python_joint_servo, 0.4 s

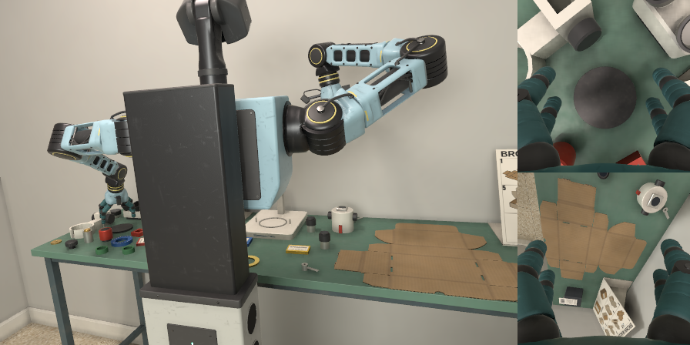R joints 136 55 -108 115 115 -105 47, 389 -239 1150, 3 -17 -98, 98 17 0, 112, tips 19 -66 131, 19 66 131, -19 66 131, -19 -66 131. L joints 88 84 -117 76 73 -43 144, 454 653 839, 30 34 -89, 74 -67 0, 98, tips 19 58 131, 19 -57 131, -19 -57 131, -19 58 131. Torso joints 701. Base. Camera -711 -337 1262, 93 30 -20, 29 -95 -7
right.servo_j([2.366, 0.955, -1.882, 2.009, 2.000, -1.835, 0.822])
right.gripper.move(0.112)
right.move_thumb(0.019, -0.066, 0.131)
right.move_index(0.019, 0.066, 0.131)
right.move_middle(-0.019, 0.066, 0.131)
right.move_ring(-0.019, -0.066, 0.131)
left.servo_j([1.537, 1.465, -2.036, 1.331, 1.271, -0.754, 2.506])
left.gripper.move(0.098)
left.move_thumb(0.019, 0.058, 0.131)
left.move_index(0.019, -0.057, 0.131)
left.move_middle(-0.019, -0.057, 0.131)
left.move_ring(-0.019, 0.058, 0.131)
torso.move(0.701)
base.move(0.000, 0.000, 0.000)

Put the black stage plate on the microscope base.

right.servo_j([2.367, 0.956, -1.882, 2.010, 2.000, -1.836, 0.822])
left.servo_j([1.452, 1.407, -2.064, 1.269, 1.286, -0.646, 2.550])
left.gripper.move(0.099)
left.move_index(0.019, -0.058, 0.132)
left.move_middle(-0.019, -0.057, 0.132)
left.move_ring(-0.019, 0.057, 0.132)
